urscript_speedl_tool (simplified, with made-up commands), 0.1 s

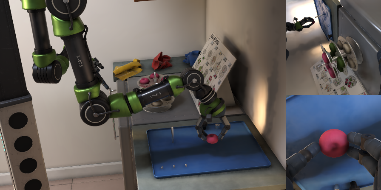R 204 756 1228, 1 100 0, -98 1 22, 37, tips 0 -27 145, 12 28 146, -12 26 146. L -240 718 1756, 57 35 -74, 9 87 48, 126, tips 0 75 145, 12 -74 147, -12 -74 147. Base. Camera 1704, -3 42 91, 100 7 0

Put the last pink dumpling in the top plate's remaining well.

right: speedl(in_tool([-0.173, 0.122, -0.066, 0.01, 0.01, -0.16]), a=5)
right: rq_move(210)
right: set_thumb([0.000, 0.000, 0.000])
right: set_index([0.000, 0.000, 0.000])
right: set_middle([0.000, 0.000, 0.000])
left: speedl(in_tool([0.000, 0.000, 0.000, 0.00, 0.00, 0.00]), a=5)
left: rq_move(0)
left: set_thumb([0.000, 0.000, 0.000])
left: set_index([0.000, 0.000, 0.000])
left: set_middle([0.000, 0.000, 0.000])
set_base([0.000, 0.000, 0.00])
